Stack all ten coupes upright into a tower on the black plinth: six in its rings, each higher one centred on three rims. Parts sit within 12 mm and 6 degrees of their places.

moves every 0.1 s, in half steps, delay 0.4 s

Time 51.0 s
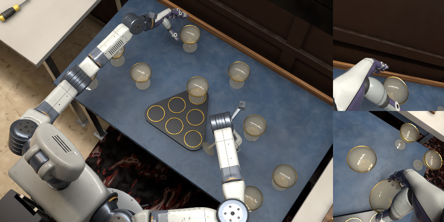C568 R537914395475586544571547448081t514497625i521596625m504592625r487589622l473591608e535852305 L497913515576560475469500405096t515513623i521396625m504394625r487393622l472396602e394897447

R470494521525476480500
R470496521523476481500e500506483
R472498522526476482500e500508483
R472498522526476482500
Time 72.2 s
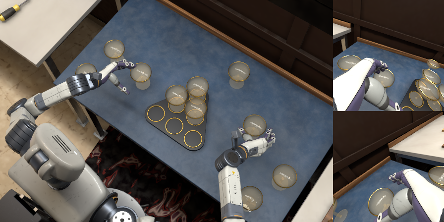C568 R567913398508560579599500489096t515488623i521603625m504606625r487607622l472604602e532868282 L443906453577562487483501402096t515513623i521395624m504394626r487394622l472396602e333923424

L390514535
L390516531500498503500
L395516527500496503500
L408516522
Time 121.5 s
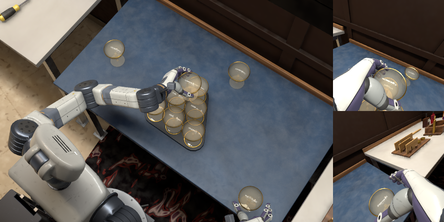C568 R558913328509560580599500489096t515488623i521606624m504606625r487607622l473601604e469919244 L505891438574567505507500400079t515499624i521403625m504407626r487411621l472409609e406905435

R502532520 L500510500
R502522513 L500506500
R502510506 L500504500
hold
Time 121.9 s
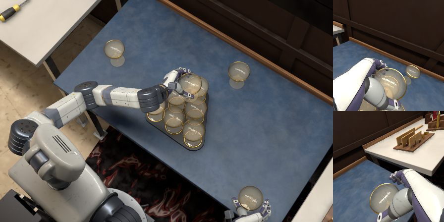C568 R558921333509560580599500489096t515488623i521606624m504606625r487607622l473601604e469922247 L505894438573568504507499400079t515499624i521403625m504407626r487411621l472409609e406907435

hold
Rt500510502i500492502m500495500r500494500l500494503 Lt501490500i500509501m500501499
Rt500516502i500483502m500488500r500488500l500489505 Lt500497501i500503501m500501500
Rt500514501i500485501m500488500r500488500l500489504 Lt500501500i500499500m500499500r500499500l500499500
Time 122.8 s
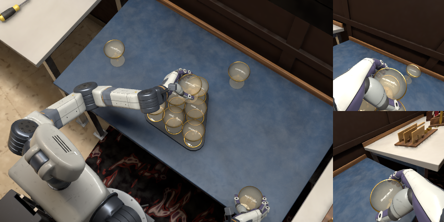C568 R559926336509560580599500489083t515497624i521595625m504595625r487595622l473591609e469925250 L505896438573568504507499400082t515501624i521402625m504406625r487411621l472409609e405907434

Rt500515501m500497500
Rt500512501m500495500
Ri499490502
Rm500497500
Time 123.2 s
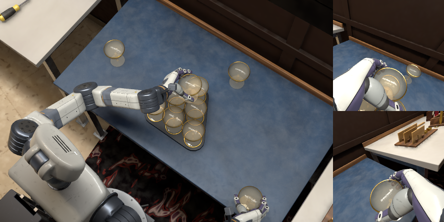C568 R559926336509560580599500489081t515499625i521596625m504593625r487588622l473591608e469925250 L505896438573568504507499400096t515512623i521392623m503394625r487394622l473400605e405908434

L500498500
R498492501 L494492499
R495482506500498500500 L486484500
R487464516500494500500 L467472506
R476452529500492500500 L448464517e469490526
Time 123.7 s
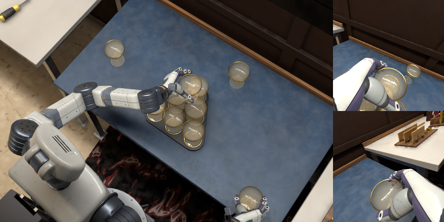C568 R559926336509560580599500489080t514500625i521597625m504593625r487589622l473591608e469925250 L505896438573568504507499400096t515513623i521394624m503394625r487393622l472396602e405908434

R463440548500490500500 L425472533500500497500e442498533
R451438563500488500500 L411486547e418508536
R446438572500486500500 L404504558500502497500e398518532
R443442576500486500500 L405512564500502497500e387516527
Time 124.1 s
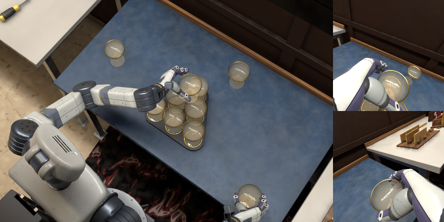C568 R556920339506560580600500493080t514500625i521597625m504593625r487589622l473591608e472924250 L499891439574568504507499400096t515513623i521394624m503394625r487393622l472396602e402906437

R445444578499486498500 L407520565500502497500e379516519
R444444581500486500500 L408522567e374510512
R444448581500486500500 L408524567500500497500e373504506
R442450582500486500500 L409524569500500497500e368496499
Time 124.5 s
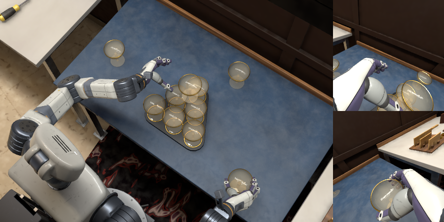C568 R547910351500560580600500500080t514500625i521597625m504593625r487589622l473591608e478923253 L483890448575566504506499400096t515513623i521394624m503394625r487393622l472396602e389908442

R442454582500486500500 L409524569500502497500e368488492
R442456584500486500500 L408524567500502497500e369478487
R440462586500486500500 L408526567500500497500e370470481
R439466587500486500500 L408526567499500496500e375458475
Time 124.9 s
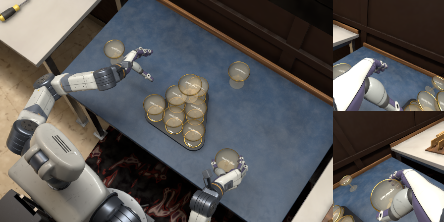C568 R535899367493560579600499509080t514500625i521597625m504593625r487589622l473591608e492921261 L465894462576565504506499400096t515512623i521394624m503394625r487393622l472396602e365910445

R436476586500486500500 L407528565e379448470
R433484586500486500500 L407532562500500497500e387440467
R433494586501486502500 L407534562500500497500
R435502585501486502500 L413536561500500497500
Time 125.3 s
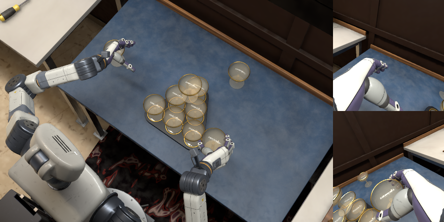C568 R523891384486560578598499518080t514500625i521597625m504593625r487589622l473591608e507918277 L446899475577563504505500400096t515512623i521394624m503394625r487393622l472396602e338906443

R445510575500488500500 L423536554500500497500
R459516560500490500500 L442534543500500497500
R478518542500492500500 L462528529
R489514527 L478520518502500499500
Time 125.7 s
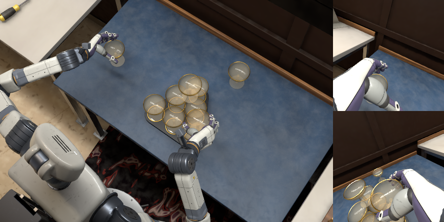C568 R510888401478560577596500528080t514500625i521597625m504593625r487589622l473591608e511919298 L428905488579561503504499400096t515512623i521394624m503394625r487393622l472396602e316894436

L490510510
R500502503 L497504502
hold
hold
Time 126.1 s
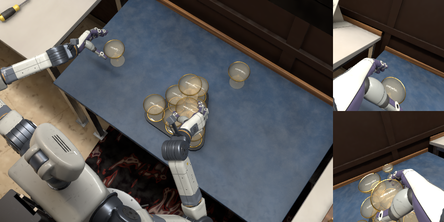C568 R502891412473560575594500534080t514500625i521597625m504593625r487589622l473591608e509921311 L417912496580560503504500400096t515512623i521394624m503394625r487393622l472396602e306885432

hold
R500504503 L507512500
R501508504 L516524501
R500514507 L524538503
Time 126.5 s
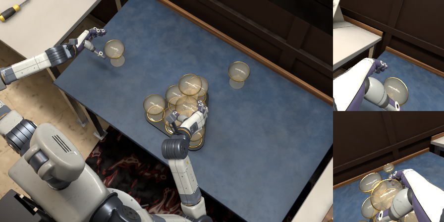C568 R502891413473560575594500534080t514500625i521597625m504593625r487589622l473591608e508922311 L416912496580560503504500400096t515512623i521394624m503394625r487393622l472396602e305885432

R502516506498500501500 L528544502e528550502
R501516504 L532546500
R501512502 L529542499
R500510500 L522532500
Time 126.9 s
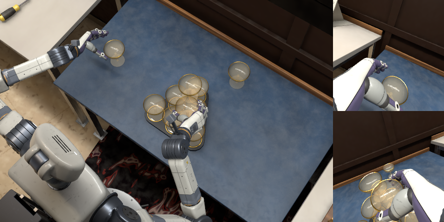C568 R502893414473560575594500534080t514500625i521597625m504593625r487589622l473591608e508922311 L419916497580560503504500400096t515512623i521394624m503394625r487393622l472396602e308890432

L513522501
R500504500 L506510501
hold
hold
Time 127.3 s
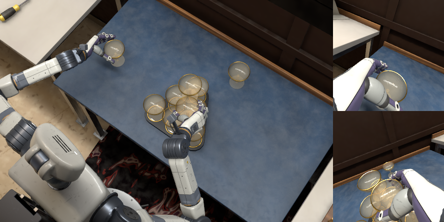C568 R502896414473561575594501534080t514500625i521597625m504593625r487589622l473591608e507923310 L425925497580560503504500400096t515512623i521394624m503394625r487393622l472396602e314900431

Rt500509501i500492501 Lt500495502i500509502m501506500r500506500l500504502
Rt500503500i500497500m500499500 Lt500488502i500516502m501512500r500512500l500509505
Rt500499500i500501500m500501500r500501500l500501500 Lt500488501i500514501m500512500r500511500l500507504
Rt500497500i500504500m500504500r500504500l500503499 Lt500501500i500497500m500512500r500511500l500506503
Rt500496500i499502501m500506500r500506500l500505498 Lt500503500m500512500r500512500l500510503
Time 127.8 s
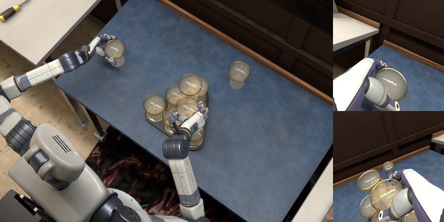C568 R502896414473561575594500534080t514500625i521597625m504592625r487589622l473591608e507924310 L425926497580560503504500400096t515512623i521394624m503394625r487393622l472396602e315901431

Rt500490498i499505500m500512500r500513500l501509496 Lt500494501i500504500m500498500r500504500l500504502
Rt501490498l500508496 Lt500484502i500510500m500496500
Rt501494499i500506498r500508500l499507496 Lt500481502i500510500m500499500
Rt500499500i500502499r500505500l499505497 Lt501486501i500509501
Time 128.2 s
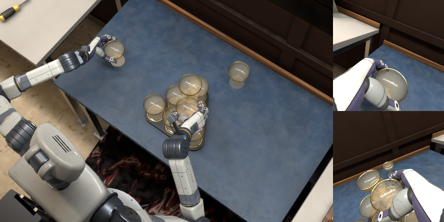C568 R502896414473561575594500534085t515497624i522599625m504594625r487590622l472593608e507924310 L425926497580560503504500400084t515505624i521404626m504408625r487407622l472405607e315901431

Lt501488501i500510501
R499498498 L502498499m500502500
R501494494t500502501 L503490498
R504484492 L505478494
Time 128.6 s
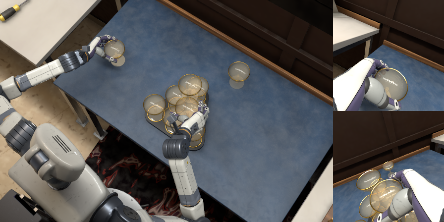C568 R502896414473561575594500534096t515486622i521605624m504606626r487603622l473600605e507924310 L425926497580560503504500400081t514501625i521404625m504407626r487411622l472409609e315901431

R515468490i501504499 L515464482500502500500
R526454489500502500500 L528452466
R547450501i500503499e531464517 L545442449500504500500
R564452519500504500500t500499500e533460523 L557438436500504500500
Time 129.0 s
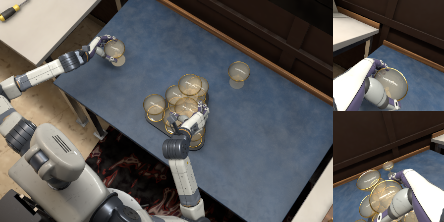C568 R502895414473561575594501534096t515487623i521603625m504606625r487607622l473601604e507924310 L426925497580560503504500400080t514501625i521404625m504407626r487411622l472409609e315901431

R579466540500504500500 L564438428500504500500
R583482552499504498500 L563442427500504500500
R584498561499504498500 L564442424500504500500e569526525
R582510565500504500500 L565442423500504500500e579522530
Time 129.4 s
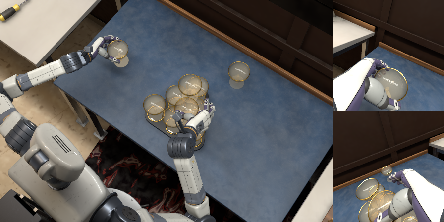C568 R509887413473561575594501533096t515488623i521605624m504606625r487607622l473601604e511919312 L432915489580560502502500400080t514501625i521404625m504407626r487411622l472409609e317901433

R579526564500504500500 L567442424500504500500
R576538564502504499500 L567444421500504500500
R572548564502504499500 L566448420500504500500
R566554563502506499500 L566454417500504500500
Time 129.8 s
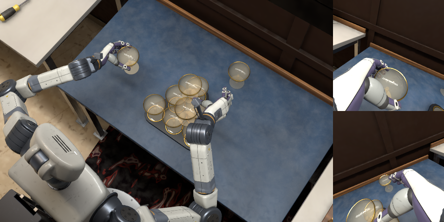C568 R527884426476561575595501530096t515487623i521606624m504606625r487607622l473601604e516912320 L446902472580560500500500400080t514501625i521404625m504407626r487411622l472409609e332908439

R562558564 L567462414500504500500e615506510
R557564565502506499500 L567470411500506500500e614502503
R552566564 L566484410e609506492
R547564560502504499500 L565496411500504500500t502489501i499510501e602510482
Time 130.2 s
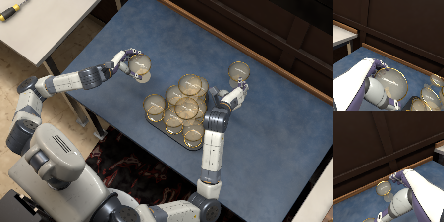C568 R542892438477561576596500528096t515487623i521606624m504606625r487607622l473601604e514911327 L460892456580560498498500400080t514501625i521404625m504407626r487411622l472409609e354912443

R539556553502504499500 L558508423499504498500e583510476
R530546543502504499500 L551514440e562510476
R517534532 L537516462
R511520519 L523514481500502500500
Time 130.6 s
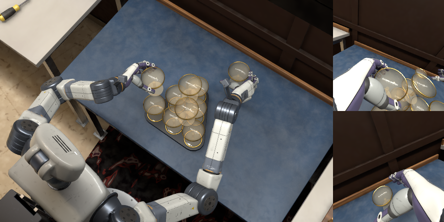C568 R553905451479561577597500526096t515487623i521606624m504606625r487607622l473601604e512909336 L473888438580560496495500400080t515501625i521404625m504407626r487411622l472409609e377913442

R504510509500502500500 L510510493
hold
R498500501 L500500500
hold
